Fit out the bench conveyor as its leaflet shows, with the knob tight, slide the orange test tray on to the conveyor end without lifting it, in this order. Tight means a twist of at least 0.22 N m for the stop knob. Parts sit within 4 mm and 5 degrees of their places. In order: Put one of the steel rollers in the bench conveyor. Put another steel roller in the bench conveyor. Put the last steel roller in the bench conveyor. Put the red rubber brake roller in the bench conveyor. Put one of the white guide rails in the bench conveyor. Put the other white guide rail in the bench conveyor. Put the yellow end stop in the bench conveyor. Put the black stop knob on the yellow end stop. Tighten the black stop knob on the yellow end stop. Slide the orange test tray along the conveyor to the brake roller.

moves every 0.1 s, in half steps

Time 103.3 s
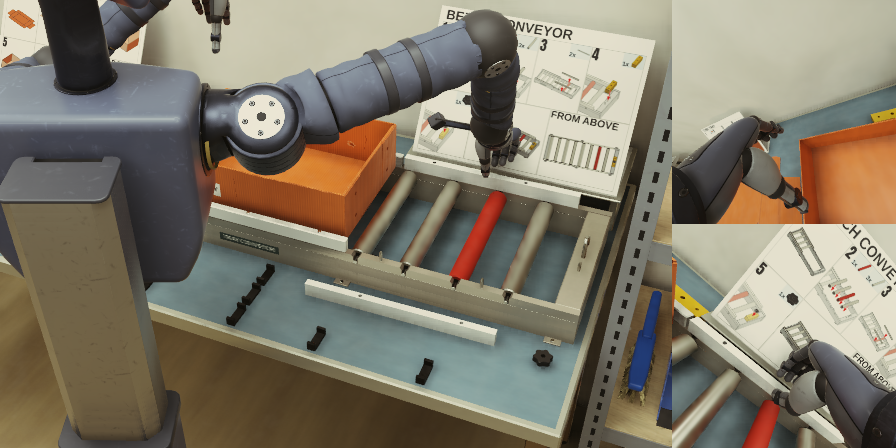C538 R568750613504599514527485595018t515530624i521563626m504564626r488563621l472565610e548645534 L439689638500600500498500400096t515512623i521394624m504394625r487393622l472396602e374683589

R482464461494480501500
R480468460493476502500
R483474462493476502500
R485482466494478501500
R484486471496478499500
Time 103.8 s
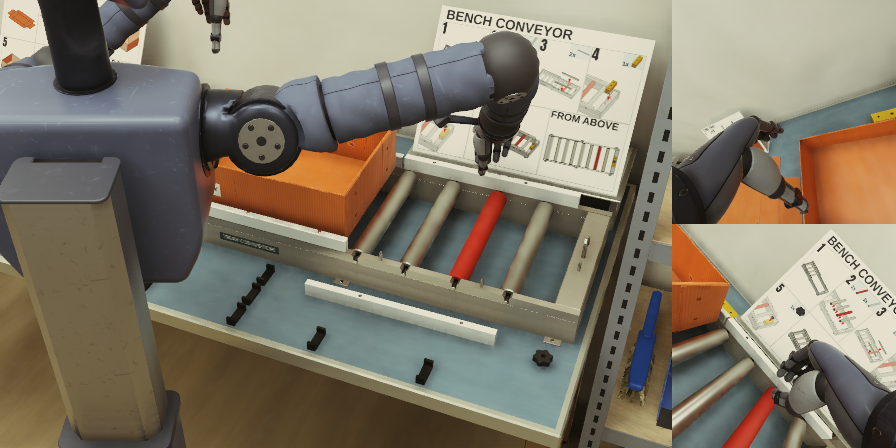C538 R563742602501600510507490599018t515530624i521563626m504564626r488563621l472565610e552645515 L439689638500600500498500400096t515512623i521394624m504394625r487393622l472396602e374683589

R483490472496474499500
R483494472497470500500
R485496474497468500500
R485498474498468499500
R486500472498466499500
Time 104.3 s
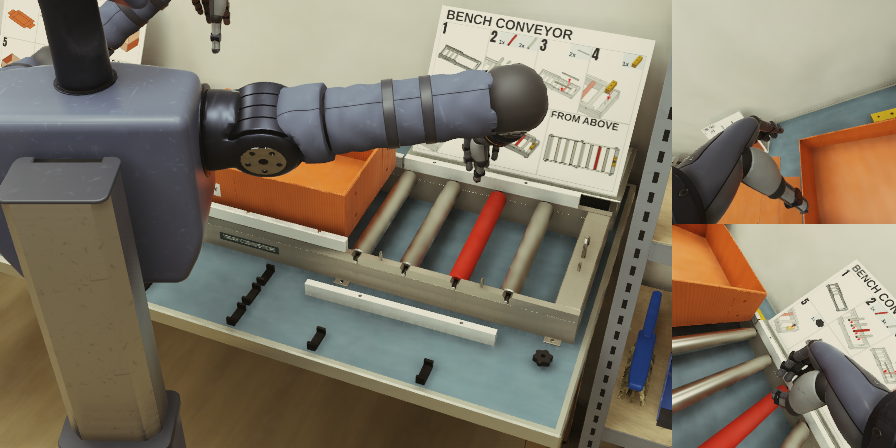C538 R558741595500600507480493598018t515530624i521563626m504564626r488563621l472565610e553650504 L439689638500600500498500400096t515512623i521394624m504394625r487393622l472396602e374683589

R486498472498466499500
R486496472498466499500
R486496469498468499500
R486498469498468499500
R484498471497466500500
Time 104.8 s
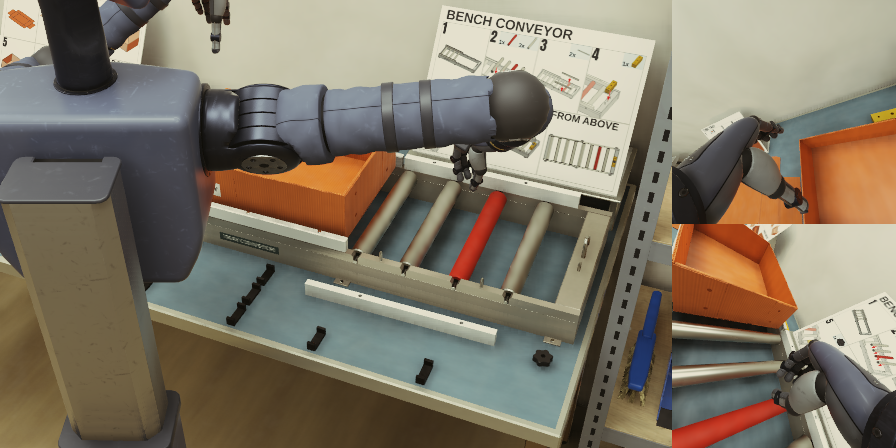C538 R554740586499600506450495586018t515530624i521563626m504564626r488563621l472565610e553650501 L439689638500600500498500400096t515512623i521394624m504394625r487393622l472396602e374683589

R484498471497466500500
R484500471498468499500
R484500471497468498500
R483498472497466498500
R483498472498466499500
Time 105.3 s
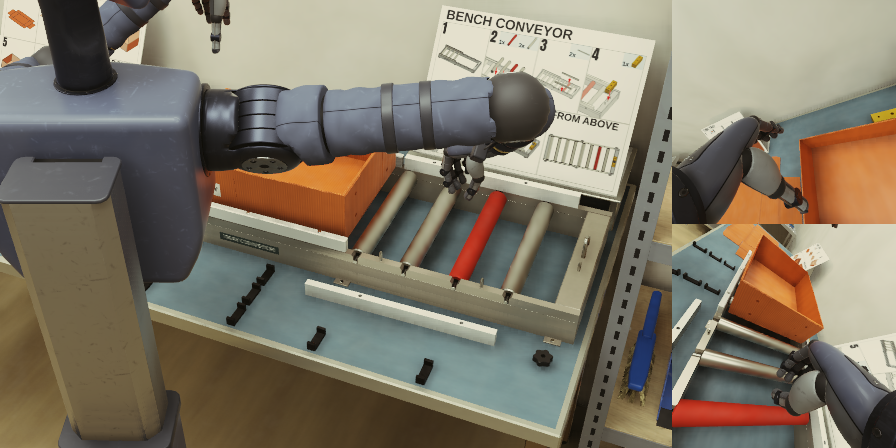C538 R550740578499600503425497566018t515530624i521563626m504564626r488563621l472565610e553650500 L439689638500600500498500400096t515512623i521394624m504394625r487393622l472396602e374683589

R484498471497468500500
R484498471497468500500
R484498471498466499500
R484500471498466499500
R484500471497468498500
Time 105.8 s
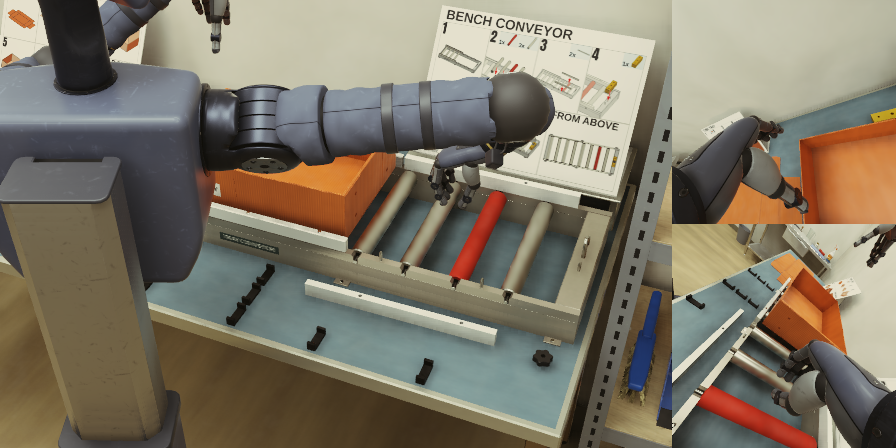C538 R546740570499600502408499540018t515530624i521563626m504564626r488563621l472565610e553650500 L439689638500600500498500400096t515512623i521394624m504394625r487393622l472396602e374683589

R483500472497468498500
R485504474498466499500
R482508477498466499500
R480510477500468497500
R480512477501468498500
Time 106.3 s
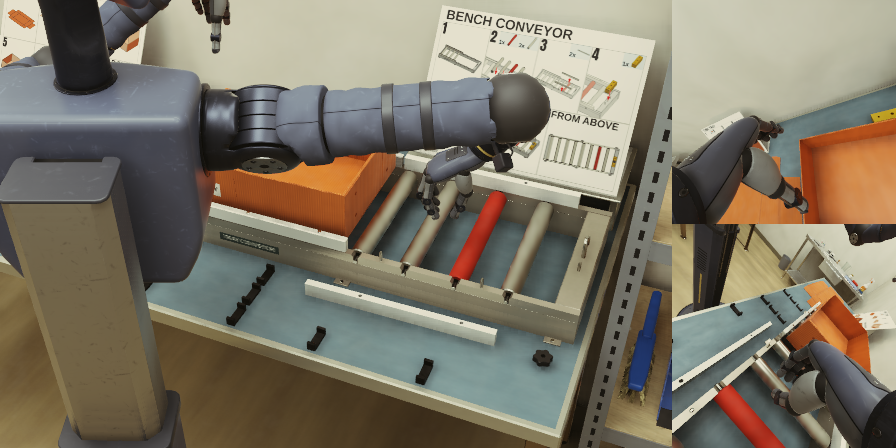C538 R541741563501600501400501509018t515530624i521563626m504564626r488563621l472565610e553650500 L439689638500600500498500400096t515512623i521394624m504394625r487393622l472396602e374683589

R480512477501466498500
R480512477500466497500
R481510478500468497500
R482512477501468498500
R481512476501468498500
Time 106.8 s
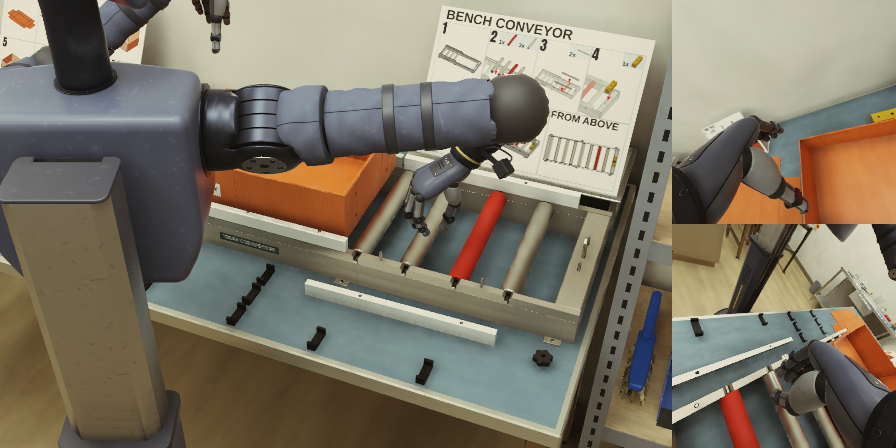C538 R536745557503600503403503478018t515530624i521563626m504564626r488563621l472565610e553651501 L439689638500600500498500400096t515512623i521394624m504394625r487393622l472396602e374683589

R481512476501468496500
R480512477501466496500
R481512478501466498500
R481512478501468498500
R481512478500468497500
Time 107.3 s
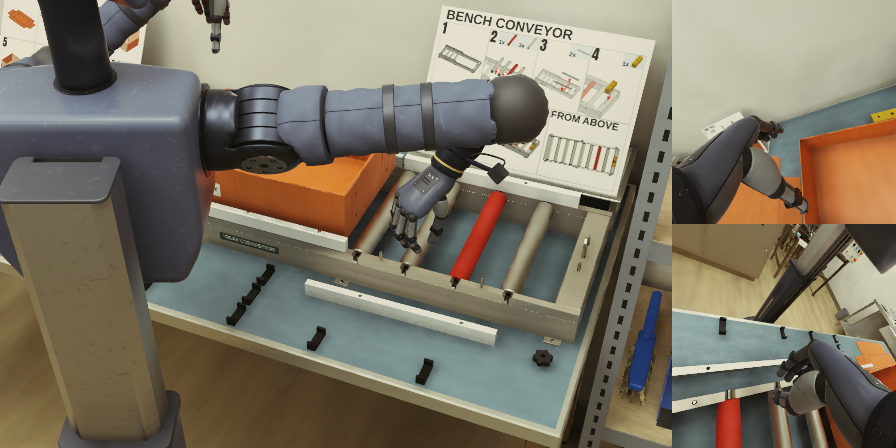C538 R531748551505600505414507449018t515530624i521563626m504564626r488563621l472565610e553652502 L439689638500600500498500400096t515512623i521394624m504394625r487393622l472396602e374683589

R481512478500466497500
R481510478501466498500
R481510478501468498500
R481512478502468497500
R481512478501468496500
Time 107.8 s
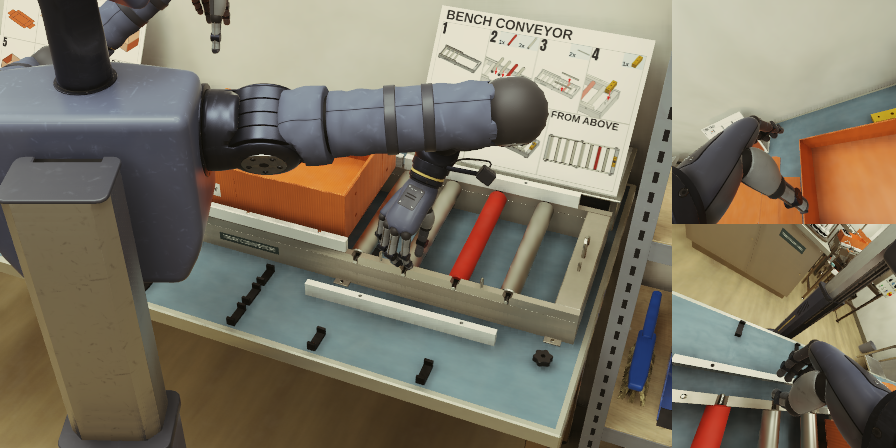C538 R526752545505600508435509424018t515530624i521563626m504564626r488563621l472565610e553654503 L439689638500600500498500400096t515512623i521394624m504394625r487393622l472396602e374683589

R482516477500468497500
R483524480501470498500
R485536484501476498500
R488548489500484500500
R492548494500488500500
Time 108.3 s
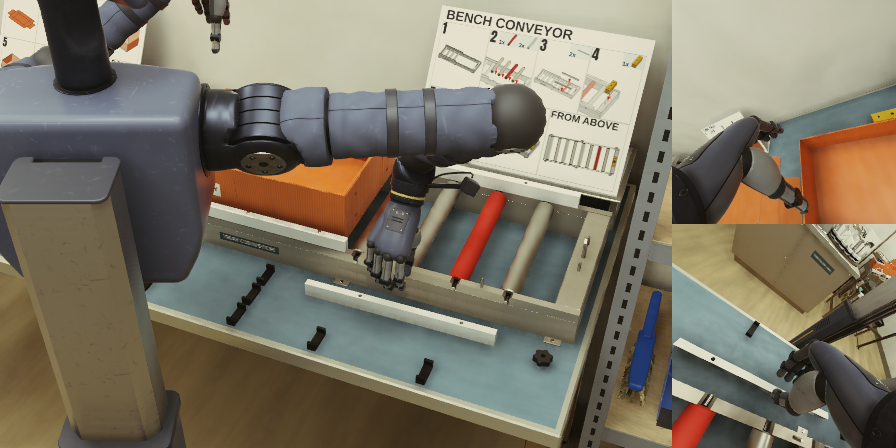C538 R522760540505599510456511411018t515530624i521563626m504564626r488563621l472565610e554659507 L439689638500600500498500400096t515512623i521394624m504394625r487393622l472396602e374683589

R495540496500492500500
R498530496500494500500
R497520498
R498510499
hold
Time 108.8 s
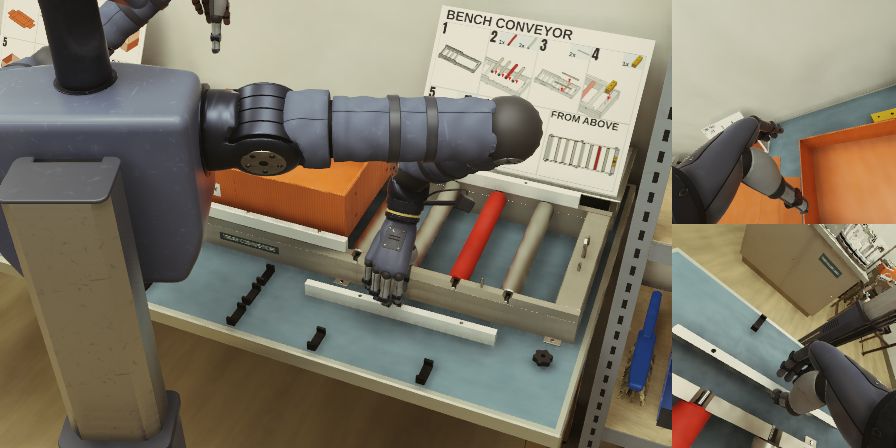C538 R521768540504599510460511409018t515530624i521563626m504564626r488563621l472565610e554664509 L439689638500600500498500400096t515512623i521394624m504394625r487393622l472396602e374683589

hold
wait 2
R500500500500498500500t500496500i500504500m500503500r500504500l500504500
R500504500
R500508500501496498500t500497500
R500512500501496498500
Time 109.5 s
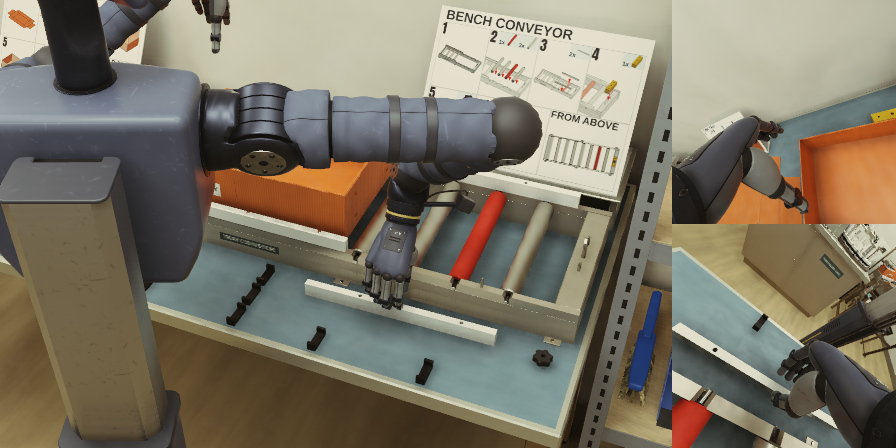C538 R522768540504599510462511408024t515527624i521567626m504566626r488567621l472569610e554665510 L439689638500600500498500400096t515512623i521394624m504394625r487393622l472396602e374683589

R499512502501496498500
R499512502503496500500
R500510500503496500500
R500510500501496498500
R499512502501496498500
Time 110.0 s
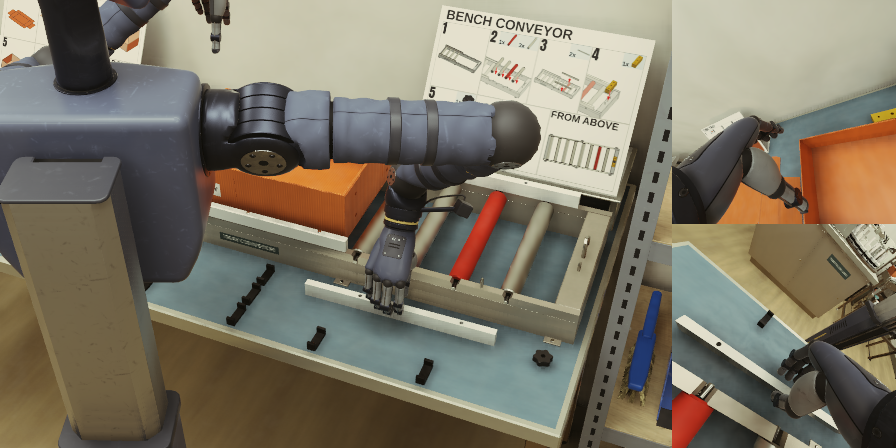C538 R522772540505599512465513407025t515527624i521567626m504567626r488567621l472569610e554667510 L439689638500600500498500400096t515512623i521394624m504394625r487393622l472396602e374683589

R500512500
R500510500502498501500
R500510500
R500512500
R500512500
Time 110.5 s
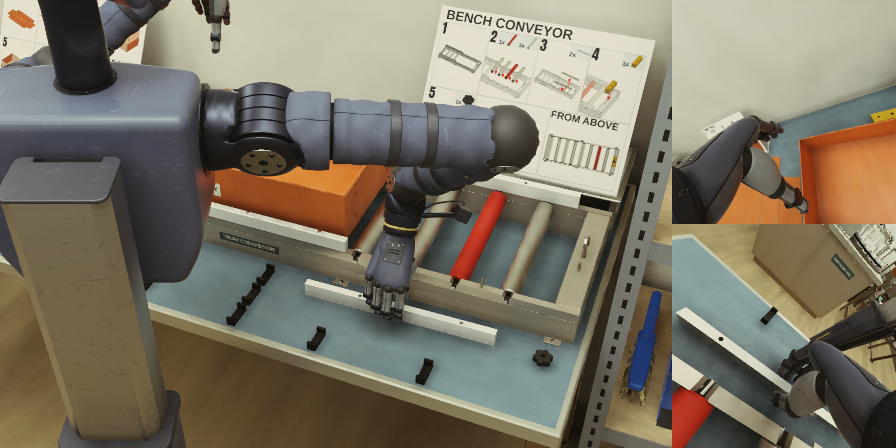C538 R522775540504599513467514407025t515527624i521567626m504567626r488567621l472569610e554670511 L439689638500600500498500400096t515512623i521394624m504394625r487393622l472396602e374683589

R500510500
R498510499
R498508499
hold
hold
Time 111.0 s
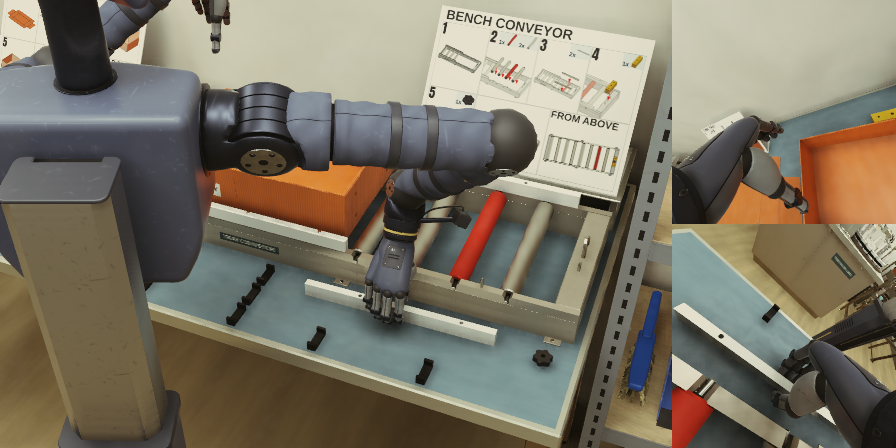C538 R522777540504599513467514407025t515527624i521567626m504567626r488567621l472569610e553671512 L439689638500600500498500400096t515512623i521394624m504394625r487393622l472396602e374683589

Rt500504500i500496500m500496500r500498500l500496500
Rt500506500i500494500m500494500r500496500l500494500
Ri500494500
Rt500504500i500494500m500494500r500496500l500494500
Rt500504500i500494500m500494500r500496500l500494500
